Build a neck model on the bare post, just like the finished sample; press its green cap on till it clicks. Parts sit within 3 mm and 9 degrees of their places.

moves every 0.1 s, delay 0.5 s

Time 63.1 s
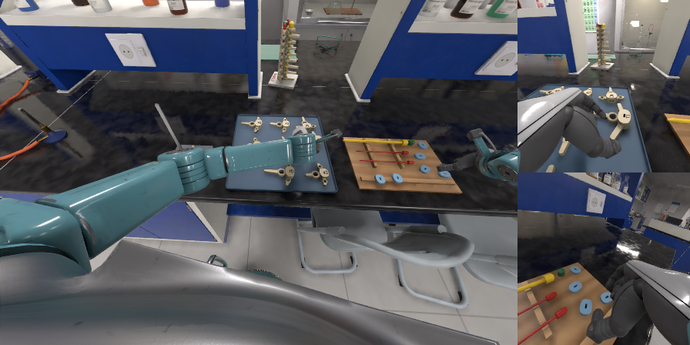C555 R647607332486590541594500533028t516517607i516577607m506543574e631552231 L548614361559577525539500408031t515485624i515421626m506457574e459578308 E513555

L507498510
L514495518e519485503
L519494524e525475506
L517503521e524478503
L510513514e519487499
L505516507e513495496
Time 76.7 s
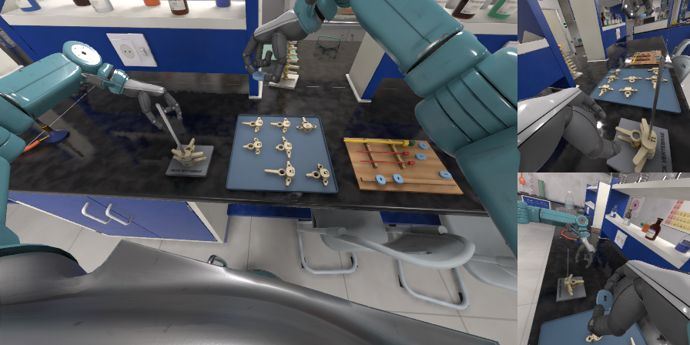C555 R500553355470590468427500569019t517523607i517569608m506544563e564531296 L428590366531588465425500434032t515486624i515421625m507456574e386547298 E513555

B512499554
B509499542
B505499527
hold
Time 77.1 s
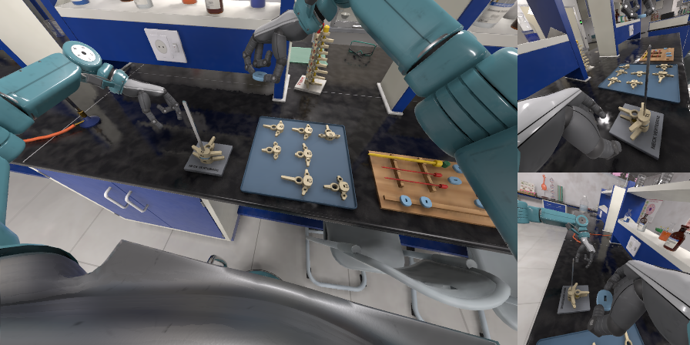C555 R500553355470590468427500569019t517523607i517569608m506544563e563530297 L428590366531588465425500434032t515486624i515421625m507456574e385547297 E513555

hold
hold
hold
hold
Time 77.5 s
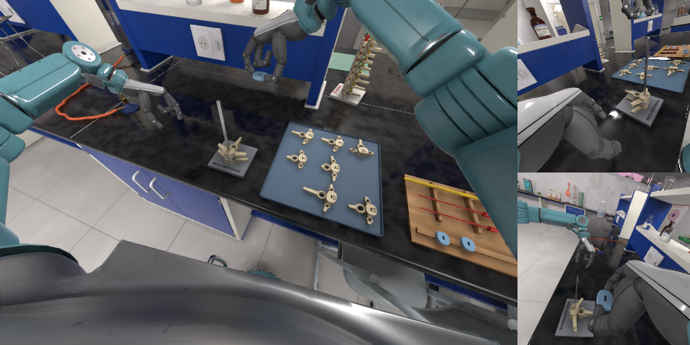C555 R500553355470590468427500569019t517523607i517569608m506544563e565530295 L428590366531588465425500434032t515486624i515421625m507456574e386547298 E513555

E502497
E513481
E528457
E539440
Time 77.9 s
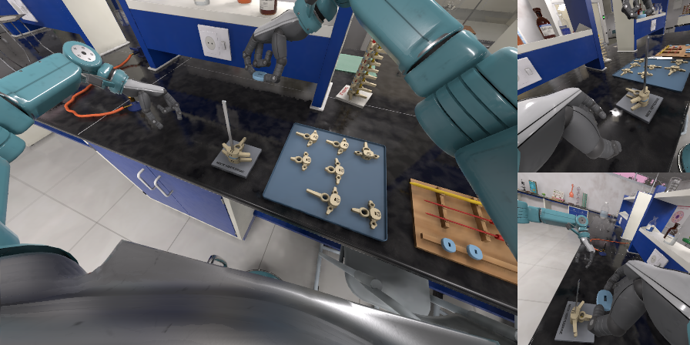C555 R500553355470590468427500569019t517523607i517569608m506544563e565530294 L428590366531588465425500434032t515486624i515421625m507456574e387547299 E513555

E537444
E524464
hold
hold
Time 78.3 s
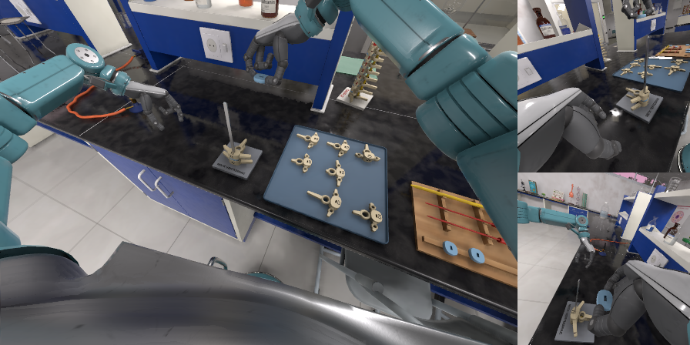C553 R504554354469590469429500571019t517523607i517569608m506544563e567531292 L432591367530588464423500436032t515486624i515421625m507456574e389548302 E515553

hold
hold
hold
hold
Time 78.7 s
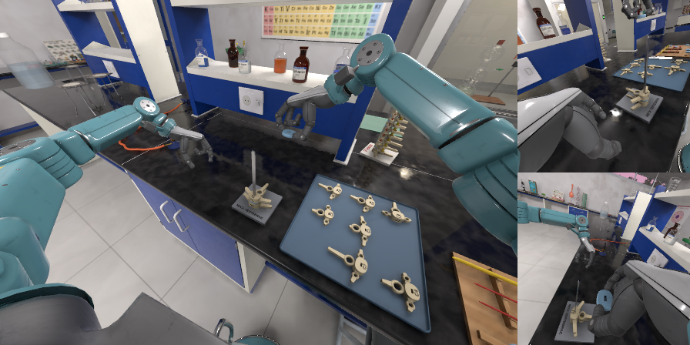C540 R521558350465590474440500580019t517523607i517569608m506544563e575535279 L452595373524588460415500448032t515486624i515421625m507456574e399552314 E523540

R493503500
R484507500e495498502
R472512500e491495502
R465514501e485494503
R467512501e483494503
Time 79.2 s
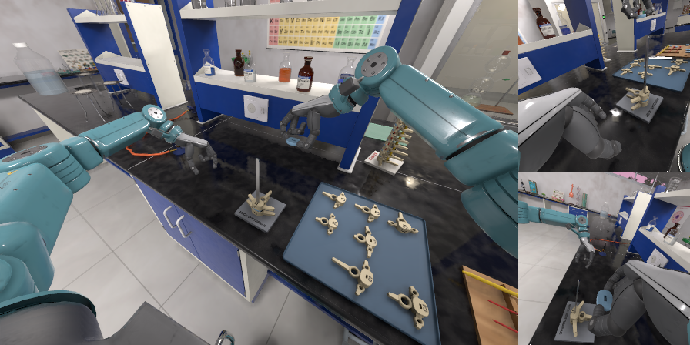C540 R522558350465590474441500580019t517523607i517569608m506544563e575536278 L453595373524588460414500449032t515486624i515421625m507456574e400552314 E523540

R474509502e483496504
R486508501e491500503
R495508501
R500506500
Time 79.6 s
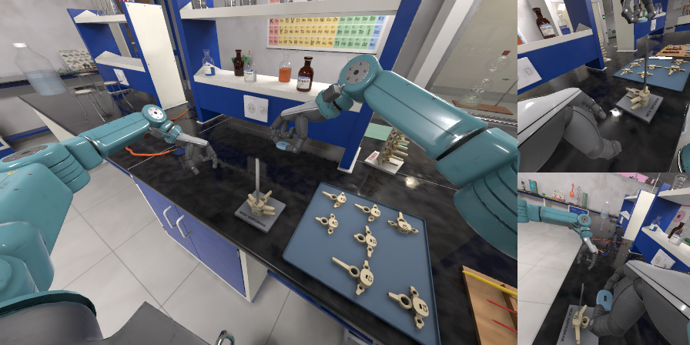C540 R511563350465590474440500580019t517523607i517569608m506544563e571534279 L453595373524588460414500449032t515486624i515421625m507456574e400552315 E523540

hold
R500501500
hold
hold
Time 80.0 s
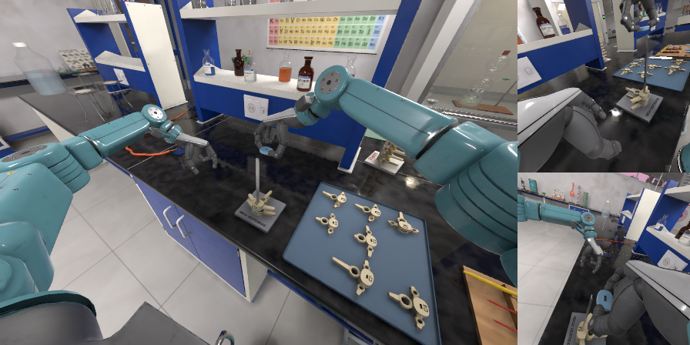C540 R504566350465590474441500580019t517523607i517569608m506544563e566534280 L453595373524588460414500449032t515486624i515421625m507456574e400552314 E523540

hold
R493500497499500500500
R486501494
R485501494499499500500
R489500496499499500500
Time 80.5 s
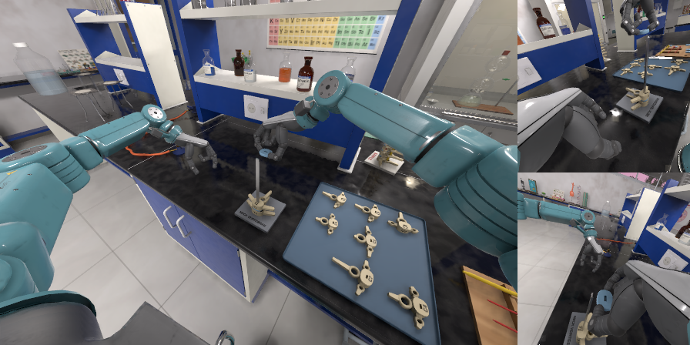C540 R504567350465590474441500581019t517523607i517569608m506544563e567534280 L453595373524588460414500449032t515486624i515421625m507456574e400552314 E523540

R494502497
R498505499
R501507500
R501507500
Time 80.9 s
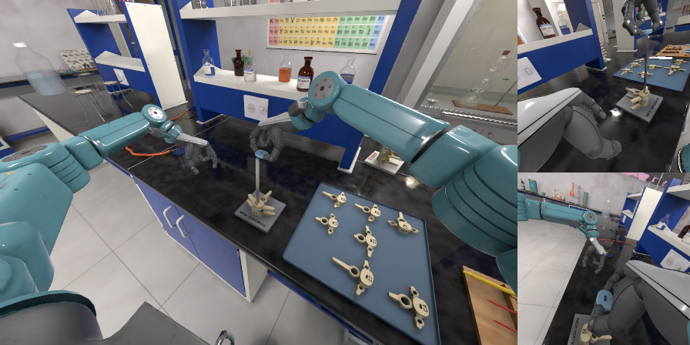C540 R500567348465590473440501580019t517523607i517569608m506544563e565534280 L453595373524588460414500449032t515486624i515421625m507456574e400552314 E523540

R500505500
hold
R500500500
hold
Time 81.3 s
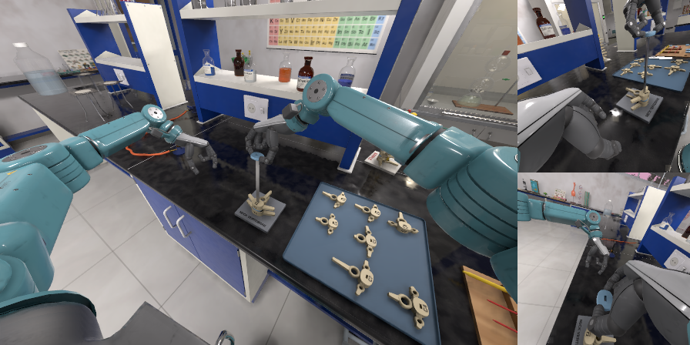C540 R498569348465589472440501580019t517523607i517569608m506544563e565535280 L453595373524588460414500449032t515486624i515421625m507456574e400552314 E523540

R500501500
R500510499
R500521499
R501535500
R502546500e503523499
R501551499e501525499
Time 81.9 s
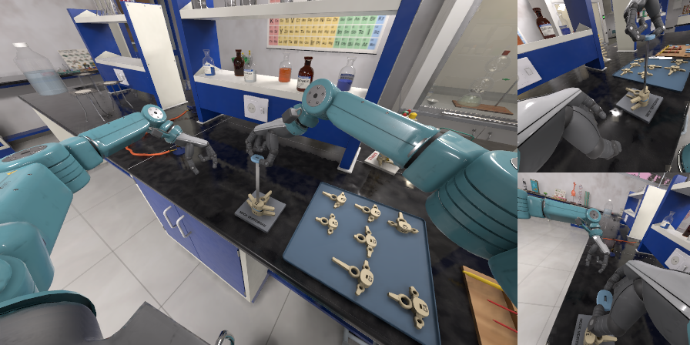C540 R498570348465589472440501580019t517523607i517569608m506544563e565536280 L453595373524588460414500449032t515486624i515421625m507456574e400552314 E523540

R500551498e499527498
R500552498e495529498
R501550500e491527497
R502541500
